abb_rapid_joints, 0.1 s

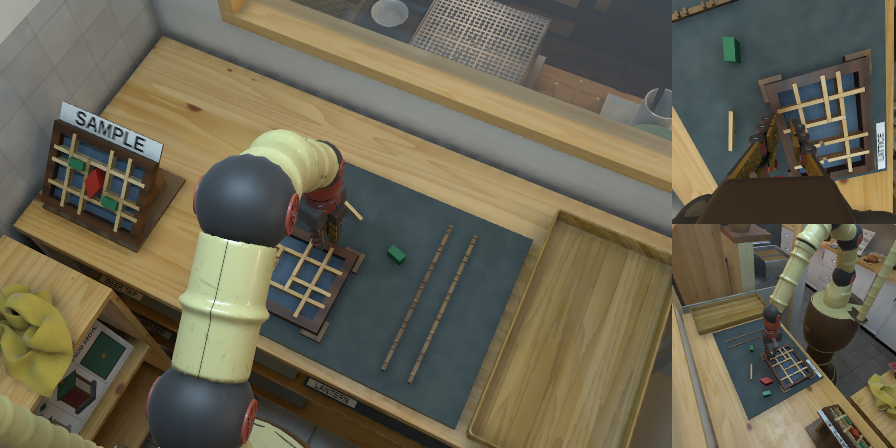R joints -22 22 32 93 0 33 115, 540 209 89, 0 0 -100, -100 5 0, 19. Torso joints 255. Camera 77 -187 1352, 35 28 -89, 59 -81 -2
MoveAbsJ [-22.2,21.6,32.0,93.5,0.0,32.8,115.1], vmax, fine, tool0;
g_MoveTo 19.4;
Set_torso [255.1];

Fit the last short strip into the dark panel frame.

MoveAbsJ [-21.6,28.3,29.1,85.2,0.1,37.2,121.3], vmax, fine, tool0;
